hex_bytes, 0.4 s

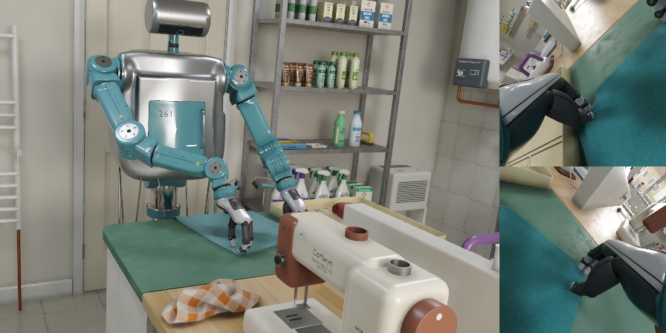R 8 540 1409, 0 100 0, 62 0 -78, 30, tips 15 24 125, 21 69 125, 4 68 125. L 179 540 1550, 6 100 4, -61 1 79, 0, tips 16 -32 125, 20 -48 125, 4 -45 125. Base. Camera 1417, 2 21 98, 100 -7 0

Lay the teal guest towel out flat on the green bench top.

7FB801808800800800D497FD8447F77FF7BD8018007B0800800800800800800800FFF800800800800800800800800800800800800
